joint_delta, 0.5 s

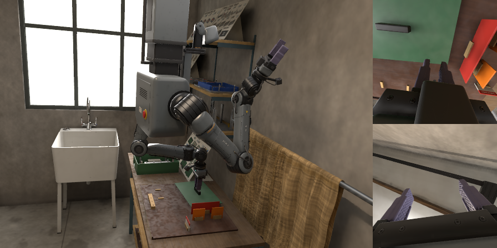R joints 42 7 -21 136 49 -5 -39, 395 -308 962, 26 -46 85, 53 80 27, 94. L joints -17 6 -19 109 -11 -92 24, 305 136 125, -1 1 -100, -12 -99 -1, 22. Torso joints 666. Base. Camera -411 -1240 914, 39 89 -25, 92 -38 8

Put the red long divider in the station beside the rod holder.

L574511312442546502635500 B500500500
